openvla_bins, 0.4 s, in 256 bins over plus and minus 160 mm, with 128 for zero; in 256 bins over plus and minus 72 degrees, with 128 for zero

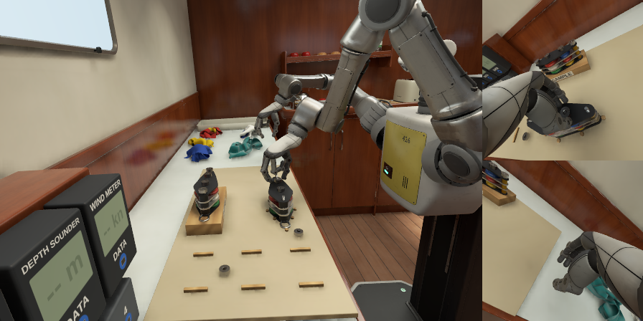R 122 -118 1251, 6 95 32, -100 6 3, 35, tips 14 25 134, 26 76 135, 7 76 135, -11 44 71. L 118 54 906, 6 94 34, 94 -17 30, 31, tips 15 -27 134, 25 -74 135, 7 -75 135, -11 -44 71. Base. Camera 1269, -6 -95 -32

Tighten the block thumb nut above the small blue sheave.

128 128 128 128 128 128 86 128 128 128 128 128 128 128 128 128 128 128 128 130 129 128 124 73 109 76 128 128 128 128 128 128 128 128 128 128 128 128 128 128 128
